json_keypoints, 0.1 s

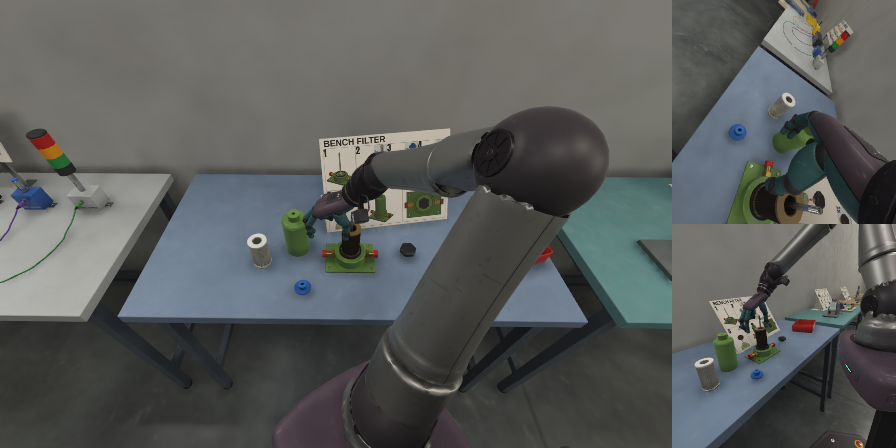R 461 -100 171, 0 0 -100, 63 78 0, 72, tips 15 3 124, 24 90 126, 7 90 125, -10 40 66, -21 39 59. Base. Camera 12 115 742, 60 -32 -73, -47 -88 0
{"arm": {"points": [460.5, -99.3, 291.2, 432.1, -135.5, 171.2, 490.0, -63.7, 171.2], "thumb": [14.9, 3.0, 124.4], "index": [23.5, 90.2, 125.6], "middle": [6.7, 90.3, 125.4], "ring": [-9.6, 40.0, 65.8], "little": [-21.0, 39.1, 59.4]}, "base": [0.0, 0.0, 0.000]}

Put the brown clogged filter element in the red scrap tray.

{"arm": {"points": [470.8, -149.5, 339.8, 437.2, -181.2, 219.8, 504.9, -118.4, 219.8], "thumb": [15.0, 3.0, 124.4], "index": [23.5, 90.4, 125.6], "middle": [6.6, 90.5, 125.4], "ring": [-9.6, 39.9, 65.8], "little": [-21.7, 38.9, 59.6]}, "base": [0.0, 0.1, 0.000]}
